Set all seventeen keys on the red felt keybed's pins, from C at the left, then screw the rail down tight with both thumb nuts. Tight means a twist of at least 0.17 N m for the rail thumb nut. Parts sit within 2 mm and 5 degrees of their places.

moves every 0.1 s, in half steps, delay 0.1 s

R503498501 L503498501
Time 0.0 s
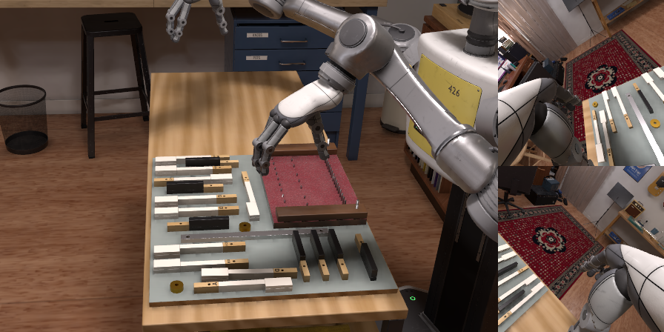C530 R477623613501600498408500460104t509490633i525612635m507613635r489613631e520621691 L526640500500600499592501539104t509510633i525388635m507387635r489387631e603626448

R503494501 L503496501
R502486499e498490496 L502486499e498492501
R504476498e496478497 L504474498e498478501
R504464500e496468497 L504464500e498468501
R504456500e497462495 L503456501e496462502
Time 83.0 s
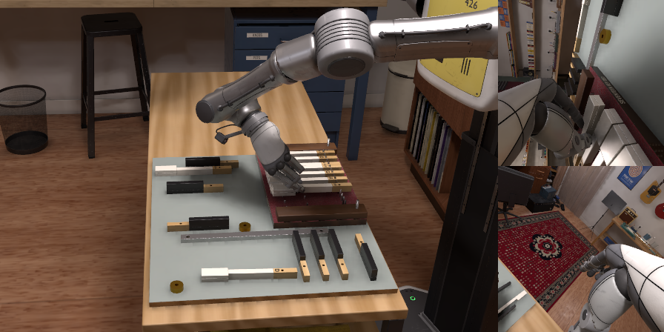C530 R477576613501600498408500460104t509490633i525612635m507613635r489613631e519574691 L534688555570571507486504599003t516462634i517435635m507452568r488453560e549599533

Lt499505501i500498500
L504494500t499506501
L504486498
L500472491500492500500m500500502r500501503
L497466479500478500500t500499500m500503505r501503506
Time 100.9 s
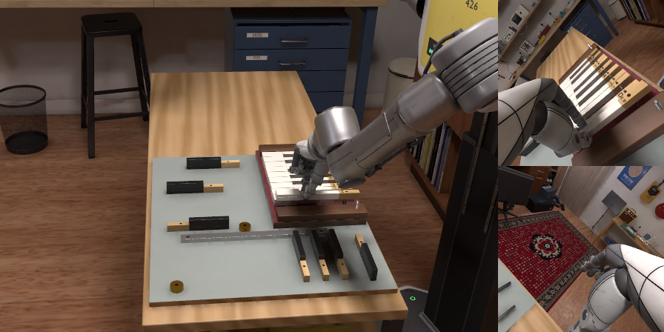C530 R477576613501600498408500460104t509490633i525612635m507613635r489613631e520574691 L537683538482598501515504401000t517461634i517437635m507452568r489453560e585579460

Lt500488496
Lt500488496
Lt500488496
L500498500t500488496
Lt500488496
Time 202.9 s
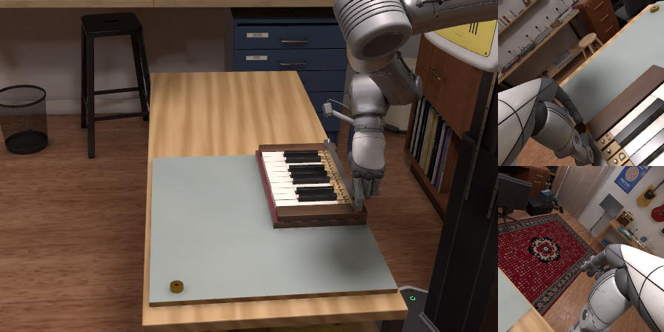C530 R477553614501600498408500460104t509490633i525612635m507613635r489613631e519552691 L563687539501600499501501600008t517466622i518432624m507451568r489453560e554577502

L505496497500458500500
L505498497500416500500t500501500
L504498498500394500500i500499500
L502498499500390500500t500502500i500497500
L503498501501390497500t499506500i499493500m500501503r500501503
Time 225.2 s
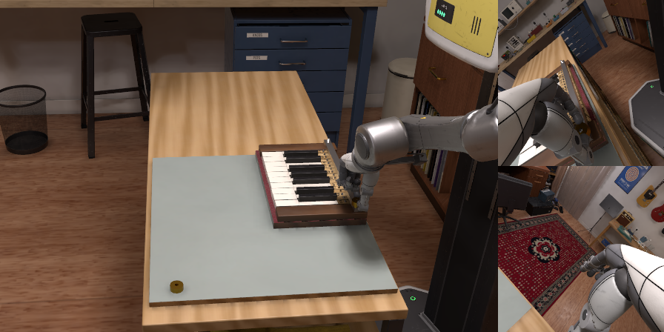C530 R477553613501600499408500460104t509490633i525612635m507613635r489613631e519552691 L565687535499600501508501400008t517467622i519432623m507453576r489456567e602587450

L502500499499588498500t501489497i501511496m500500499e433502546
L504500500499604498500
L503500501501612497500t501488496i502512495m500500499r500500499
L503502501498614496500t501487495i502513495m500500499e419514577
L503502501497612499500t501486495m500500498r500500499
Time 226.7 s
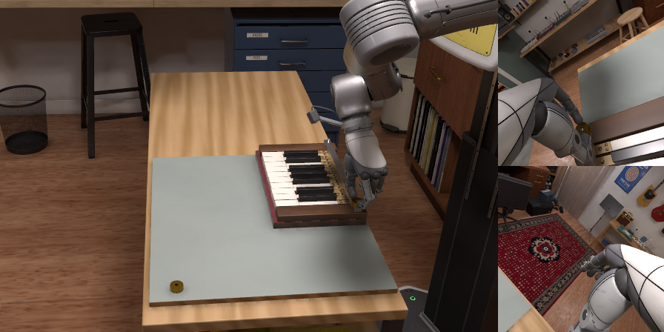C530 R477553614501600498408500460104t509490633i525612635m507613635r489613631e519552691 L563687538501600500472500596007t517466623i518433623m507452570r489455562e556579499

L504502498498526501500t503477490
Lt503477490i501520490m500500498
Lt503477491i501521490r500500499
L504502498t502482494i501516493
L504500498t501494498i501506498m500500501
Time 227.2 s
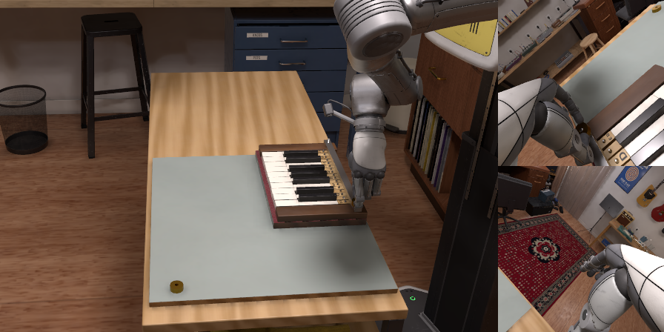C530 R477553613501600498408500460104t509490633i525612635m507613635r489613631e519552691 L564687539501600499501501600007t517466622i521432624m507452568r489454561e554577502

L503498496500494500500t500501500i497498500r500500501
L505500497502460499500t500501500i499498500
L505500497500424500500t500501500i499497500
L504498498500408500500t500502500
L502498499500406500500t499503500i499496500
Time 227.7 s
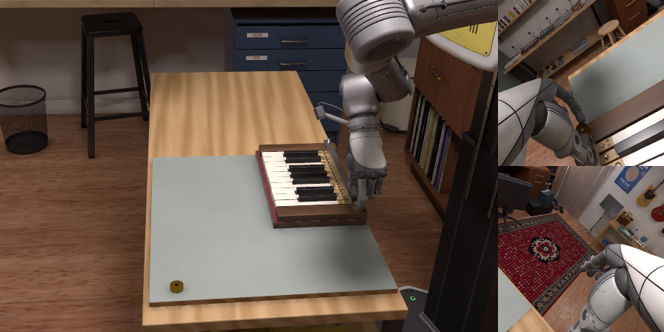C530 R477553613501600498408500460104t509490633i525612635m507613635r489613631e519552691 L563687538500600499471501596009t517467623i522432624m507452569r489454561e555578499

L502500499502404499500t499507500i498493500m500501503r500501503
L502500499502404499500i497494500m500500506r500501505
L501498497502406499500m500500507r500502507e529508449
L501498497502406499500i498499500m500500507
L502498499500404500500m500501505r500501504
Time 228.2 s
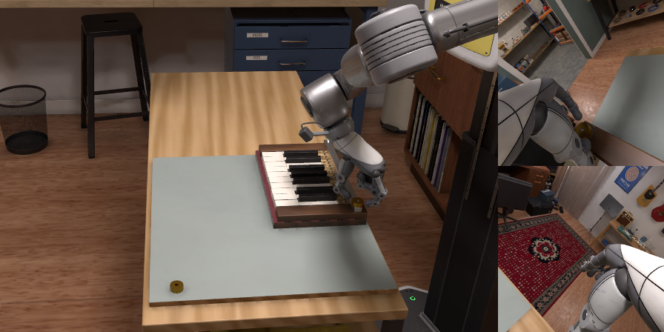C530 R477553613501600498408500460104t509490633i525612635m507613635r489613631e519552691 L563687537501600500407501537019t516474623i519424624m507452574r489455566e562582486

L504500498500404500500i499500500r500501503
L503500496502406499500m500500502e555508433
L501500497503412501500
L501498497503444501500
hold
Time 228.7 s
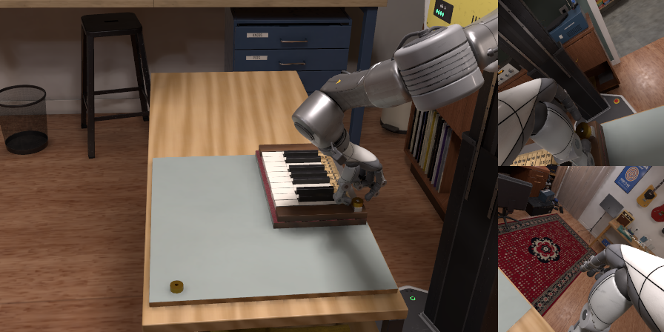C530 R477553613501600498408500460104t509490633i525612635m507613635r489613631e520552691 L563687536501600500412501452020t516474623i517424624m507453580r489457571e575584469

hold
L503500501
hold
hold
L503506501t501496500i500503500
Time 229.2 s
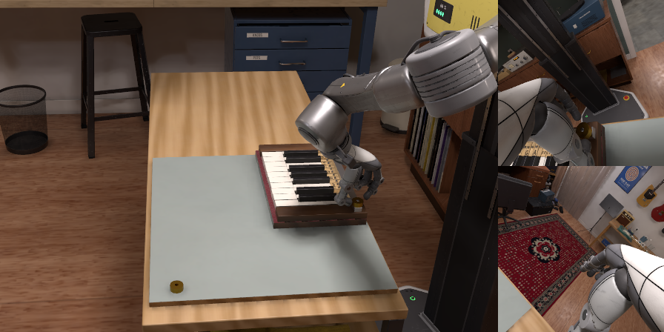C530 R477553614501600498408500460104t509490633i525612635m507613635r489613631e520552691 L563687536501600501417501445020t516474623i517424624m507453580r489457571e578584466

L502510504t501494498i501506498m500500499r500500499
L502506504t500498500i500501500m499500500r500499500
L503502501t500497500i500503500
Lt500496501i500504501m500500501r500500501
hold
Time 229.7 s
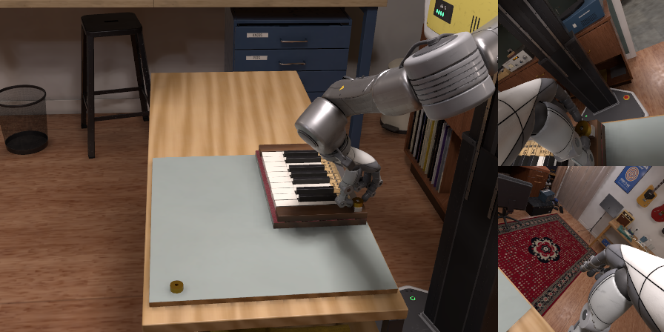C530 R477553613501600498408500460104t509490633i525612635m507613635r489613631e520552691 L563688536501600501417501445014t516471622i518427623m506453580r489456571e577586467

Lt500499500i500505500
Lt501496499i501504499
Lt502484494i503515493m500500497r500500497
Lt503473489i505524486
Lt503469486i505527483m500500496r500500497
Lt503470487i505526484m500500497r500500497
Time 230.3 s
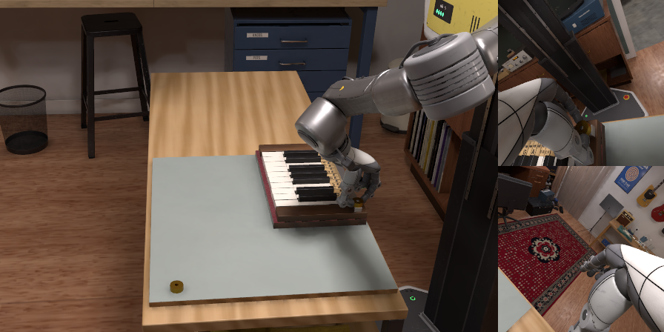C530 R477553613501600498408500460104t509490633i525612635m507613635r489613631e520552691 L563689536500600501417501445007t517467622i519433623m507453578r489457569e577586467

Lt503471488i505526485m500500497r500500497
Lt503472488m500500497r500500497
Lt503472488i505525485m500500497r500500497
L504498498500502500500t503473488i505524486m500500497r500499497
L504496498500514500500t503473489i505524487m500500497r500499497e486494513
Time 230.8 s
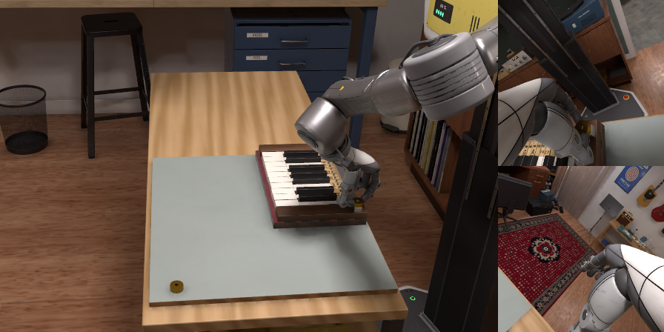C530 R477553613501600498408500460104t509490633i525612635m507613635r489613631e520552691 L563689536500600501416501445007t517466622i518433623m507453573r489456565e577586467

L504496498500528500500t503473489m500500497r500499497
L504498500500536500500t503473489m500500497r500499498
L504496500500538500500t503476490i505523487m500499497r500499498
L506496499498538501500t502476490r500499499
L504498500499540503500t503476490m500499499r500499499e473496532
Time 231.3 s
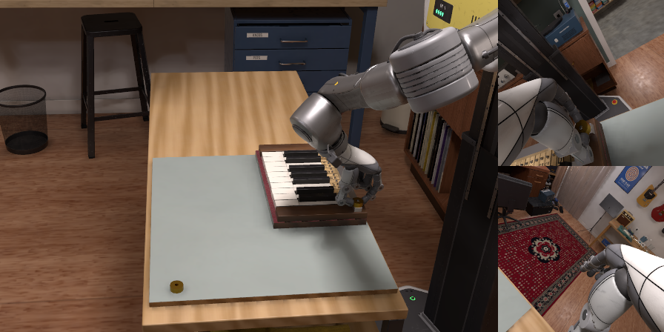C530 R477553613501600498408500460104t509490633i525612635m507613635r489613631e520552691 L563689536501600501405502468007t517466622i518433623m507453569r489455561e572585472

L505496502501540502500t503476490i505522488
L505496502500540500500t502477490
L505498502500540500500t502476490
L505498502500540500500t502477490
L505496502498542501500t502477491
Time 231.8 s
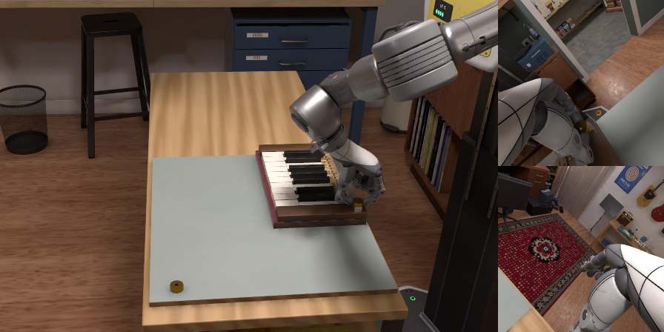C530 R477553613501600498408500460104t509490633i525612635m507613635r489613631e520552691 L562689537501600501400501503007t517466622i518432623m507452568r489454560e567585479

L505496502499540503500t502476490e478492532
L505498502501526502500t502476490
Lt502476490
Lt502477491
L502498495t502477491
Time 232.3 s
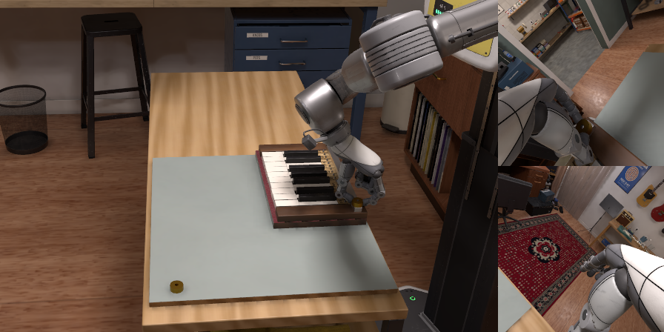C530 R477553614501600498408500460104t509490633i525612635m507613635r489613631e520552691 L563688538501600501404501528007t517465622i518433623m507452568r489454560e563584485

Lt501483494i503517492
Lt500494498i501506498
Lt500501500i500500501
Li500499500
hold
Lt500500499i500499499
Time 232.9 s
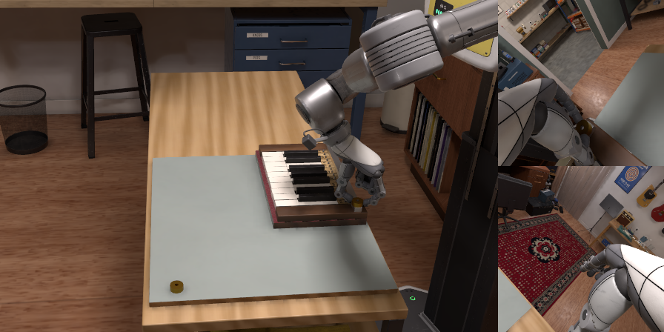C530 R477553613501600498408500460104t509490633i525612635m507613635r489613631e519552691 L563688538501600501404501528010t517468622i518431624m507452568r489454560e563584485

Lt500502499i500498499
Lt499505499i499495499m500501504r500501503
Lt499505500i499494499m500502507r500502506
Li499497500m500501509r500503507
Lt500501501m500500507r500502507
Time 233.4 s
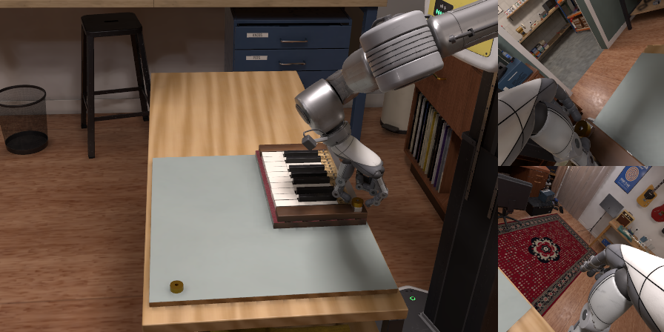C530 R477553613501600498408500460104t509490633i525612635m507613635r489613631e519552691 L563688537501600501404501528017t516473622i517425623m507453573r489455564e563584485

Li500501501m500499505r500501505
Lt500499500m500500503
hold
Lr500500501
L504498498500496500500m500500501
L504498498500476500500
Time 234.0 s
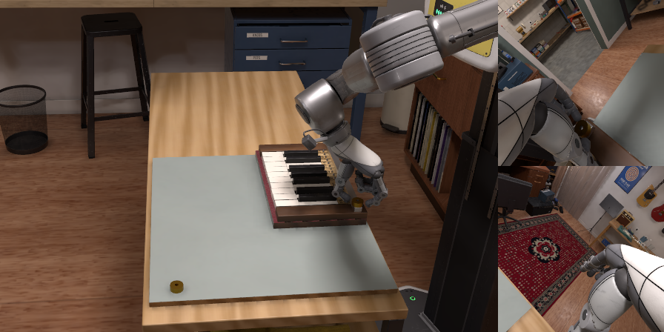C530 R477553613501600498408500460104t509490633i525612635m507613635r489613631e519552691 L563688538501600501404501528017t516473622i517426624m507453580r489457571e563584485

L504498498500454500500
L504500498500444500500
L504500498500446500500t500499500i500502500e526506466
L501498497500466500500t500498500i500503499
Lt500493499i501508498m500500498r500499498
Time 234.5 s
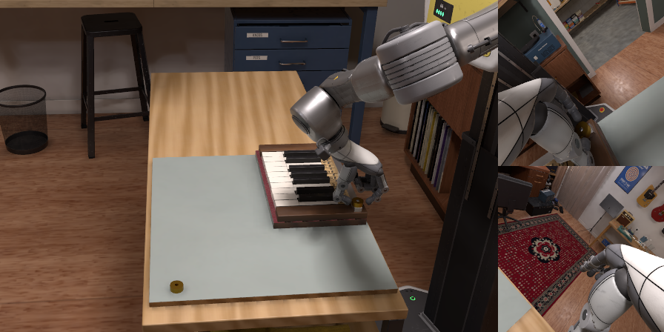C530 R477553613501600498408500460104t509490633i525612635m507613635r489613631e519552691 L563688536501600500401501487016t516473622i517427624m507453580r489457571e569585477

Lt500499500i500501499m500499500r500499500
Li500499500r500500501
L504498498t500501500i500501501m500500501
Li500504501
Lt500501500
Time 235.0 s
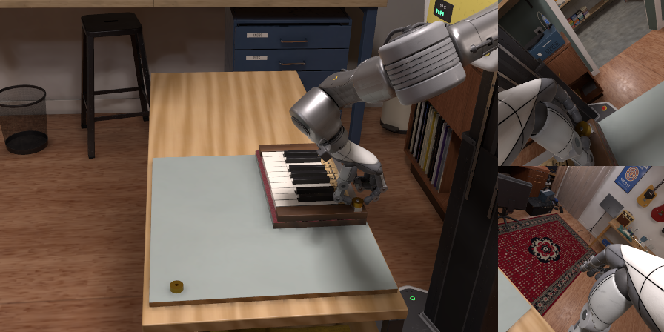C530 R477553614501600498408500460104t509490633i525612635m507613635r489613631e520552691 L563688537501600500401501485013t516470622i518430623m507453580r489457572e569585476

Li501505500
Lt501489497i502511495m500500499r500500498
Lt502477492i504521488m500500497r500500497
Lt503470488i506527482m500500496r500500497
Lt503472488r500500497
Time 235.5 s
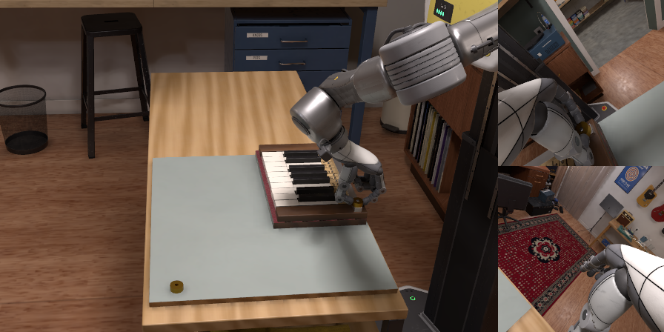C530 R477553614501600498408500460104t509490633i525612635m507613635r489613631e520552691 L563688537501600501401501485007t517467621i523434623m507453578r489457569e569585476

Lt503471488i501528482m500500497r500500497
Lt503471488m500500497r500500497
Lt503471488m500500497r500500497
Lt503471488m500500497r500499497
L502498499500508500500t503471488i505527483m500500497r500499497
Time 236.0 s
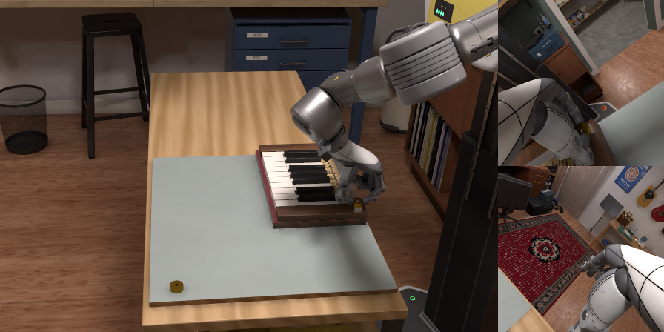C530 R477553613501600498408500460104t509490633i525612635m507613635r489613631e520552691 L563688536501600500401501485007t517467621i519435623m507453573r489457565e569585476

L502498499500524500500t503472488m500500497r500499497
L502498499500534500500t503472489i505526484m500500497
L503498501500538500500t503473489m500499498r500499498
L503498501500540500500t503473489i506525485m500499498e479496530
L503500501500540500500t503474489m500499499r500498499
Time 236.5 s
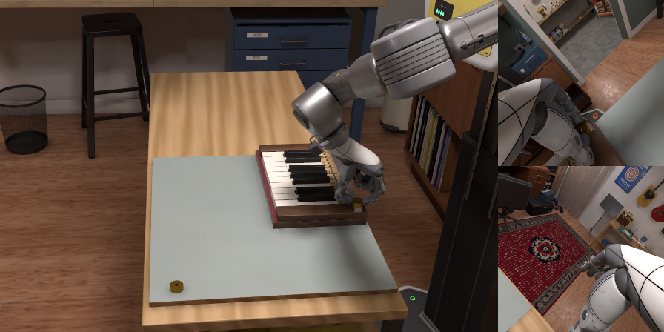C530 R477553613501600498408500460104t509490633i525612635m507613635r489613631e520552691 L563688537501600500401501510008t517467622i518434624m507453569r489455561e567585480

L502500499500532500500t502475490i505525486m500499499
Lt502476491i505525486
L502500495t502476491i505525485
Lt502477491
Lt502477491i505524486
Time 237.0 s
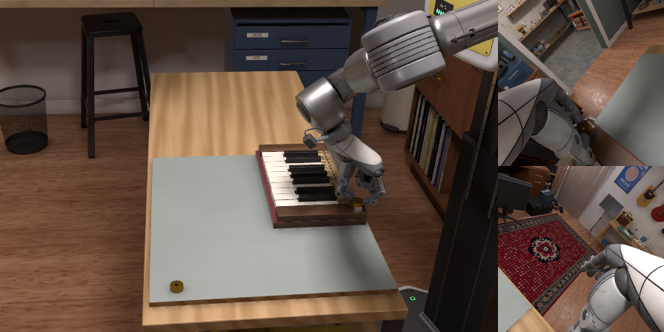C530 R477553614501600498408500460104t509490633i525612635m507613635r489613631e519552691 L563688538501600501404500527008t517466621i519433624m507451568r489453560e564584484

Lt501488496i502513494
Lt500500501i500501500
Lt500501500i500499500
Lt500501500
Li500500499
Lt500501500
Lt499504500i500496500m500500501
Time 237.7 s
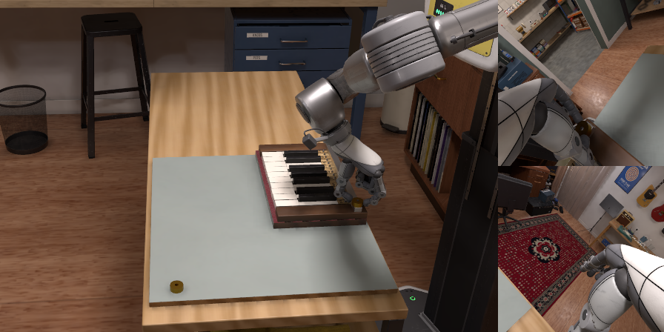C530 R477553613501600498408500460104t509490633i525612635m507613635r489613631e519552691 L563688537501600501404501528012t517469622i518431624m507451568r489453560e564584484

Lt499506500i500494499m500501506r500502505
Li499494499m500502508r500503507
Lt500502501i500498500m500502508r500502508
Lt500499500m500500506r500501506
Lm500500504
